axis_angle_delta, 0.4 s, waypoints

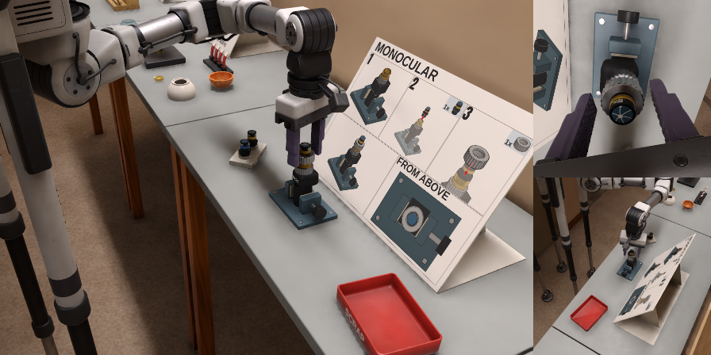R 531 -318 119, 0 -1 -100, -100 -7 0, 51. Base. Camera -81 -909 613, 56 63 -54, 75 -66 1

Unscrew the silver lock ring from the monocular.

position: 0.0 0.0 0.0; rotation: 0.63 0.77 -0.02 0.3; gripper: 1.1
